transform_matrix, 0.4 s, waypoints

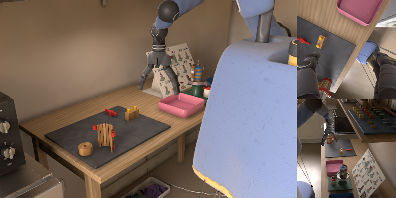R 532 -16 199, 0 -1 -100, -87 -49 0, 152, tips 0 -90 177, 15 89 178, -15 88 178. Base. Camera -376 844 645, 70 -61 -37, -66 -75 0
matrix: 0.490 -0.871 0.001 0.532 -0.871 -0.490 -0.007 -0.016 0.007 0.002 -1.000 0.199; gripper: 0.152; thumb: 0.000 -0.090 0.177; index: 0.015 0.089 0.178; middle: -0.015 0.088 0.178
base: 0.000 0.000 0.000

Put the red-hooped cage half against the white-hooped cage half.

matrix: 0.227 -0.974 -0.001 0.516 -0.974 -0.227 0.005 0.147 -0.005 0.000 -1.000 0.188; thumb: 0.000 -0.089 0.177
